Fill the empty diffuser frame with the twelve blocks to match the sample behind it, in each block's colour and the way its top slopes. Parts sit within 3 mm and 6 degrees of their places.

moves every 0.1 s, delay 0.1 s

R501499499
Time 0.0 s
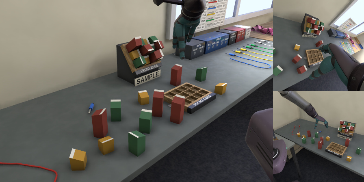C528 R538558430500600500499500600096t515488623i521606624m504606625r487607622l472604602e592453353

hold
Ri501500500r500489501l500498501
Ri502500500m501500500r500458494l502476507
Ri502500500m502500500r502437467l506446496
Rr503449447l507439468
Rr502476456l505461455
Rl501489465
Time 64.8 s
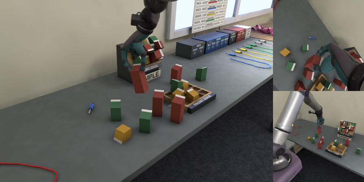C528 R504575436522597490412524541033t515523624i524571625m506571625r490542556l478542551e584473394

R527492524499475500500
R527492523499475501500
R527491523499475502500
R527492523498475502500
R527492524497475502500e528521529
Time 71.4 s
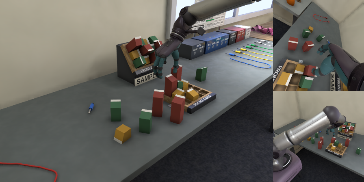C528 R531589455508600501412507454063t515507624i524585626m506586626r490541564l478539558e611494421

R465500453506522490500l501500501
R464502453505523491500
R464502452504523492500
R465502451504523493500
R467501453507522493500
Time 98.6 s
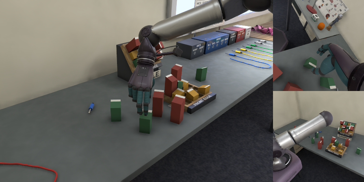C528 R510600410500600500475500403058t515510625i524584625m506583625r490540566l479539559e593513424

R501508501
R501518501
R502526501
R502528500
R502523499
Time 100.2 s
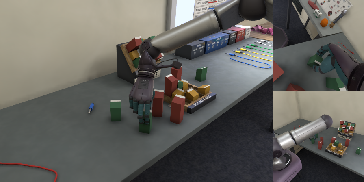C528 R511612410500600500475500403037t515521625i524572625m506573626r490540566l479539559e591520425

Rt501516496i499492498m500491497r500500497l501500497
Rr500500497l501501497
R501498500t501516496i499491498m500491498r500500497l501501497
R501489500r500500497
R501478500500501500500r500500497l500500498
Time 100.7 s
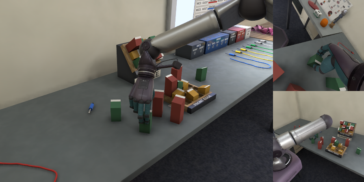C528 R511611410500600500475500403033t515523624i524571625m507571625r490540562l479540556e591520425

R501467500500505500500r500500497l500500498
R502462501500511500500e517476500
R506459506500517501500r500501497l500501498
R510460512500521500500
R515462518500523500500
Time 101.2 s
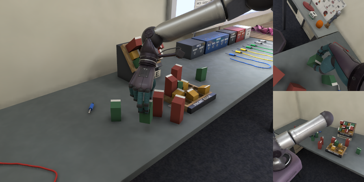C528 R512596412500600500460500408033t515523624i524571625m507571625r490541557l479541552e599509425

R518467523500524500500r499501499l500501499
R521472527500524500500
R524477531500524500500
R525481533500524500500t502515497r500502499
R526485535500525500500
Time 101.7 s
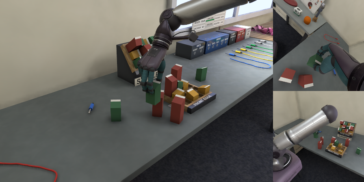C528 R519586422500600500434500425033t515523624i524571625m507571625r490542556l478542551e614498423

R527488536500525500500
R527490536500525500500
R528492536500524500500
R528492536501524500500
R528493536501524501500
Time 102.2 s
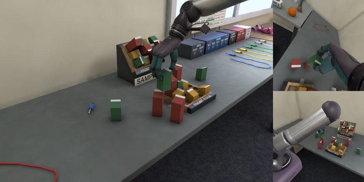C528 R530581437500600500412500453033t516522624i524571625m507570625r490543556l478542551e626491420

R528493536501524501500
R528493536500524502500
R528493535500524502500
R527493535500524503500
R527493535500524504500
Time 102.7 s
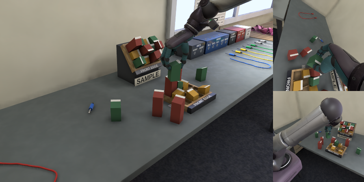C528 R542578454498600500401498490033t516522624i524571625m507570625r490543556l478542551e635486416

R527494535500524505500t500516497m499492498
R528494535499524506500
R528494535499524506500
R528495535498524506500
R527498535498524506500
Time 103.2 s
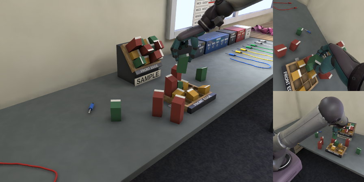C528 R552576467491600500403491521033t515522624i523570625m506570625r490543556l478542551e643485413

R527502535498524506500
R526507534497524505500
R526513532497523505500
R523521528497523504500
R519528522497523503500
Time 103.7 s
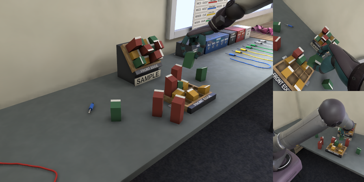C528 R562579482483599500416485553033t515522624i523570625m506570625r490543556l478542551e646487414

R513531515497522502500
R507530508497518501500
R503526503498512501500
R501521501
R500515499
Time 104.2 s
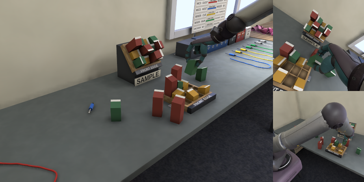C528 R566591488480598501433486573033t515522624i523570625m506570625r490543556l478542551e643491417

R501509499
hold
hold
R500500499
hold
hold
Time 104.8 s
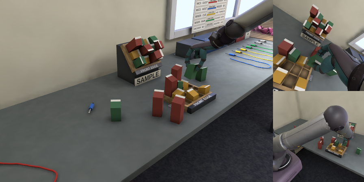C528 R567594488480598501434486574033t515522624i523570625m506570625r490543556l478542551e643492418

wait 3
R499498498
hold
hold
R500499498
hold
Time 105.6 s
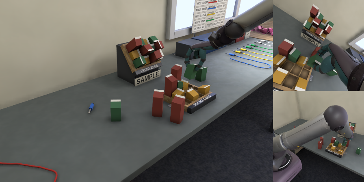C528 R566594487480598501434486574033t515522624i523570625m506570625r490543556l478542551e643492418

Rt500516496i500493499m500492497
hold
R499505499500501499500
R497517499500501498500
R496525499
R496525499
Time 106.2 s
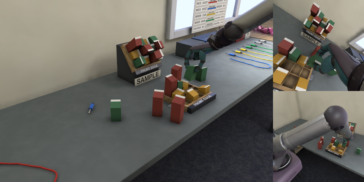C528 R565599487482598501434487574033t515523624i524570625m506571625r490543556l478542551e641494420

R498519500501500499500
R499513500
R501508500
R504504501
R505501500501500498500
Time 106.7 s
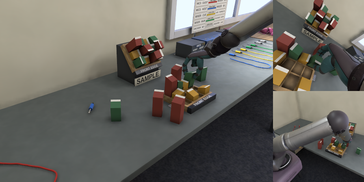C528 R565605488483599501434487574033t515523624i524570625m506571625r490543556l478542551e641499422

R503500496504500494500
R499501494504500490500
R495502495501500488500t502516496
R494502499498500487500
R493503500496500487500
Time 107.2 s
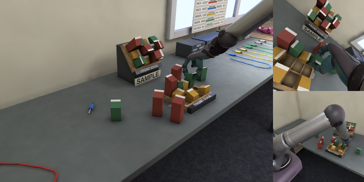C528 R565606487495600504433494574033t516523624i524571625m506571625r490543556l478542551e629492421

R493502501496500490500
R495502500
R497503500499501498500
R498505499
R499506499
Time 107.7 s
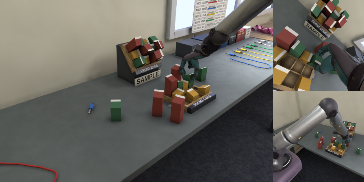C528 R563607488503600501433501574033t516523624i524571625m506571625r490543556l478542551e617490420

hold
hold
hold
hold
R500500499500500501500t500508499i499496499m500496499
Rt501500500i500499500m500499500
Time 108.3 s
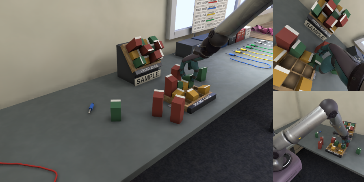C528 R563609488503600501433501574033t516523624i524571625m506571625r490543556l478542551e617491420

Rt500498500i500502500m500502500
R501497499t500496500i500505500m500504500
R501490500t500490500i500511500m500511500r500499502l500499501
R501480501500501500500t500489500i500511500m500512500r500500504l501498505
R504469505500503501500i500507500m500508500r500499504l500499503
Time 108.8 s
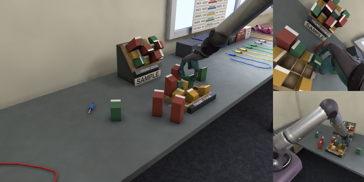C528 R563606488502600500433501574053t516513625i524581626m507581625r490543558l478541553e617490419

R509462510500504501500t499497500r500497504l501498504
R518462520500505502500r500497504l501498503
R526468530500505501500r500499504
R532480539499505501500r500501503l500500502
R535492543500506500500r500500502
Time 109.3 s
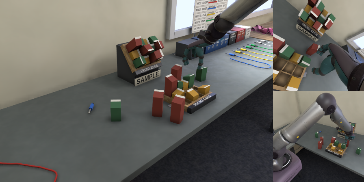C528 R570593497500600500438500579059t515510625i524583625m507584625r490540564l479538558e620485416

R537502545500506500500r500500502l500500501
R536507544500506500500l500500501
R533510539500505500500
R526513531501504500500
R518515521501503500500
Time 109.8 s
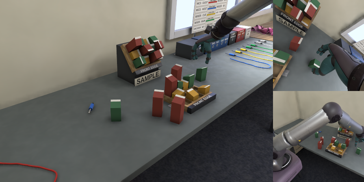C528 R584596514500600499444501583058t515510625i524583625m507584625r490540566l478539559e624496423

R511514512
R506510505
R502506501500501500500
R501503499
hold
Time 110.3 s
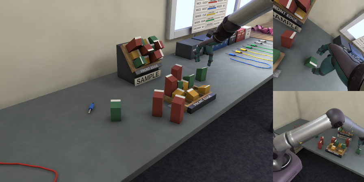C528 R587600518500600499446501584058t515510625i524583625m507584625r490540566l478539559e625501425

hold
hold
R500507500
R500515501501500500500
R500523501
R500524501
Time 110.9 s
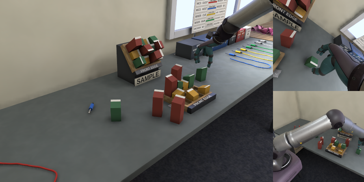C528 R587604518500600500446500584058t515510625i524583625m507584625r490540566l478539559e625504426

R500520500
R500514500
R500507499
hold
hold
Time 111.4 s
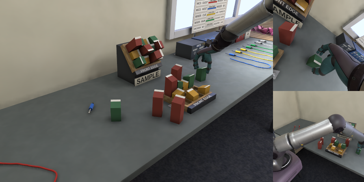C528 R587611519500600500446500584058t515510625i524583625m507584625r490540566l478539559e625508428

hold
Rt500512500i499488500m500488500
hold
Rt500511500i500488500m500488500
Rt500503500m500495500
Rt500499500i500499500m500499500
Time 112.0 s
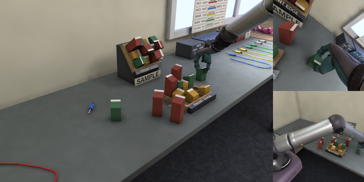C528 R587611519500600500446500584036t515521625i524572626m507572625r490540566l478539559e626508428

Rt501506498i499497499m500498499r500500499
Rt501513497i499495498m500496498r500500497l501501498
Rt501518496i499492498m499493498
R500494498500502500500t501516497r500500497l501501497
R499485498500505500500t501516497i499491499m499492498r500500497
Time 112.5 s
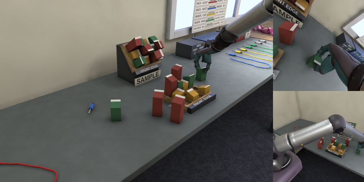C528 R587611519500600500446500584033t515522624i523571625m506571625r490540563l479540557e625508428

R496474494499510499500i499490498l500500498
R494464490497514499500r500500497l500500498
R490459482495518498500l500500498
R487457474493521497500
R484461466491522496500i500492498m500493498r500501497l500501498
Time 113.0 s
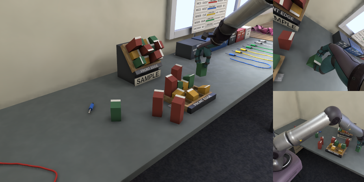C528 R584598514501600495464505593033t515522624i523570625m506570625r490540559l479540554e613493421

R482465461489522497500
R481471457489523497500
R480475454489523498500r499501499l500501498
R479479450491524499500
R478482448493524499500
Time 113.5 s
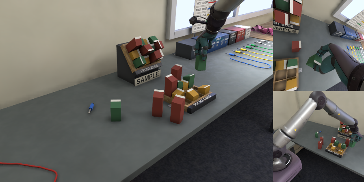C528 R577587498501598481493519598033t515522624i524570625m506570625r490542557l478541551e592480406

R477484446497524500500r500501499
R476485445502524499500
R477486446507523499500
R478486448511522498500
R479488451513520498500
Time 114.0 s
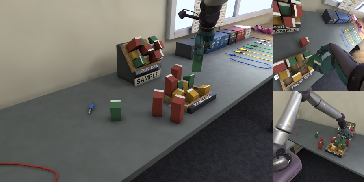C528 R567580476494598483526518595033t515522624i524570625m506570625r490543556l478542551e574472384

R480490452515519497500
R480494453515519497500
R481498454516519497500
R481505456515520497500
R481515457514521497500
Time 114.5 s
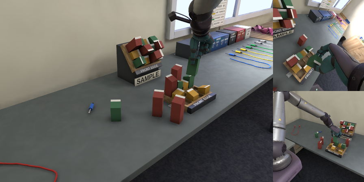C528 R559578458496600506552497585033t515522624i524570625m506570625r490543556l478542551e554479353

R484525464511521498500
R490533475507519500500
R496533487504515501500
R500529495
R501521498
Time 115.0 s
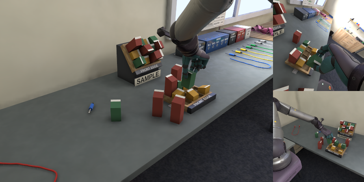C528 R554588447501598519573486567033t515522624i524570625m506570625r490543556l478542551e542498340

R501513499500501500500
hold
R501502500
hold
hold
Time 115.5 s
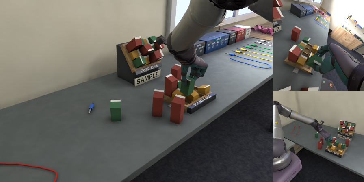C528 R554593446501598520574486566033t515522624i524570625m506570625r490543556l478542551e541501341

hold
hold
hold
R502500501
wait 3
R503511502500501500500
R504522503499502501500t502517496i498491498
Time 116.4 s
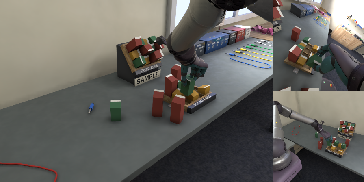C528 R554594447501598520574486566033t515522624i524570625m506570625r490543556l478542551e541501341

R504528503
R503524502
R502516501
R501511500
R503506498
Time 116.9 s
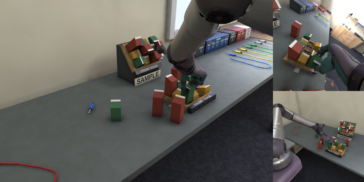C528 R554603448501598519575487565033t515522624i523570625m506570625r490543556l478542551e539507345

R503502496499500500500
R501500497496500498500
R497500500492500496500
R497501504489500497500
R499502507488500500500
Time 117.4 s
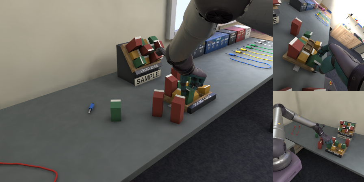C528 R554604447504599512575489566033t515522624i523570625m506570625r490543556l478542551e539506348

R503503508487500503500
R504503508488500505500
R503503507
R502503505497500502500
R502505503
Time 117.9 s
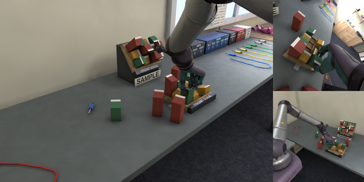C528 R554606450500600498575501566033t515522624i523570625m506570625r490543556l478542551e543501359

R502506502
R502505501
Rt501516496
hold
hold
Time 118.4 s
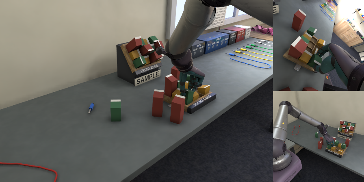C528 R555607450500600499575501566033t515522624i523570625m506570625r490543556l478542551e542502360

R501500500t501512497i500493498m500494498
Rt500504500i500498500m500498500
Rt500499500i500501500m500501500
R501497500t500497500i500504500m500503500
R500489499500497500500t500496500i500505500m500505500
R496479498500494501500t500488500i500512500m500513500r500500503l500499504
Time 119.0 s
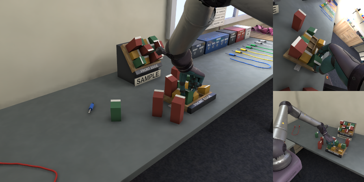C528 R554607450500600499575501566038t514519624i523572625m506572625r490543556l478542551e542502360

R484471495501489501500t500491500m500510500r500499504l500499503
R472468491501486500500r500498507l501498506
R456473486501482500500r500499504l500500503
R445480483501480500500t501500500r500501504l500500503
R437489481500479500500r500500502l500500502
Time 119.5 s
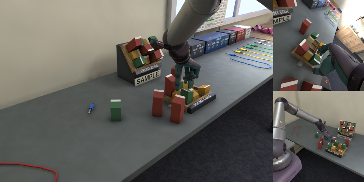C528 R544596447500600500562500579058t514510624i523583625m506583625r490541562l478540556e545494351

R434495479500479500500r500500502
R433499479500479500500
R434501479500479500500r500499501l501500501
R434500479500478501500r500499501
R435500479500478501500
